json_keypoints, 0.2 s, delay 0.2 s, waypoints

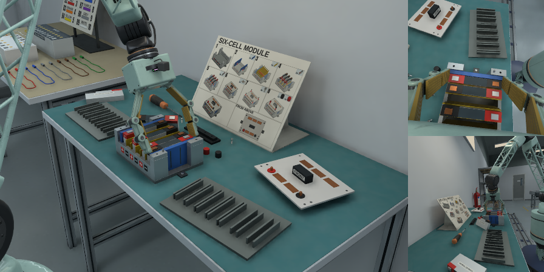R 233 -568 91, -50 -2 -87, -3 100 0, 147. Camera -680 3 668, 71 -53 -46, -60 -80 0
{"arm": {"points": [292.4, -566.3, 194.7, 235.5, -651.9, 90.6, 229.9, -484.7, 90.6]}}

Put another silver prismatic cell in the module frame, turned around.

{"arm": {"points": [292.4, -566.2, 194.7, 235.7, -659.5, 90.7, 229.6, -477.1, 90.6]}}
